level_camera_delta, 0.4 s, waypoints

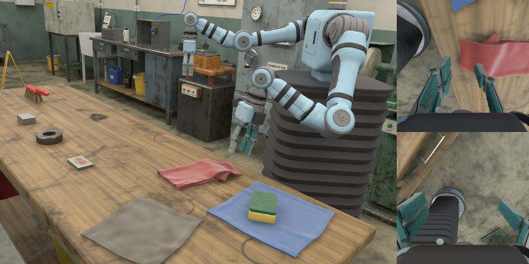R -29 277 1535, 0 100 0, 4 0 100, 120. L 151 405 994, -20 98 1, -82 -16 -55, 43. Camera 484, 2 34 94, 100 -5 0

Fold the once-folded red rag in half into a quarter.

R500500500 L495553496497499492500
